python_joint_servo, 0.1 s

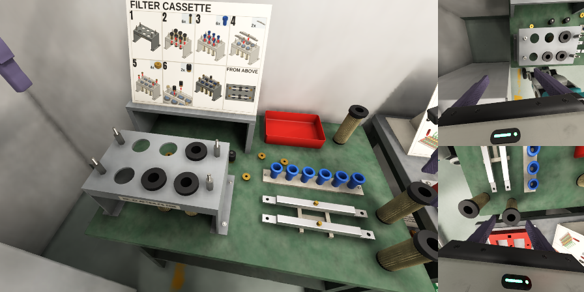R joints 118 75 -124 102 -92 89 -44, 402 -475 191, -7 -17 -98, 93 -36 0, 84. L joints -18 125 35 93 125 -100 23, 400 389 428, 0 0 -100, 0 -100 0, 128. Torso joints 406. Base. Head 3 49. Camera 147 4 591, 65 4 -76, 5 -100 0
right.servo_j([2.065, 1.307, -2.170, 1.780, -1.601, 1.561, -0.762])
right.gripper.move(0.084)
left.servo_j([-0.306, 2.189, 0.612, 1.629, 2.180, -1.739, 0.395])
left.gripper.move(0.128)
torso.move(0.406)
base.move(0.000, 0.000, 0.000)
head.move(0.054, 0.860)

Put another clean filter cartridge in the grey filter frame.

right.servo_j([2.005, 1.310, -2.161, 1.779, -1.626, 1.513, -0.748])
head.move(0.057, 0.861)
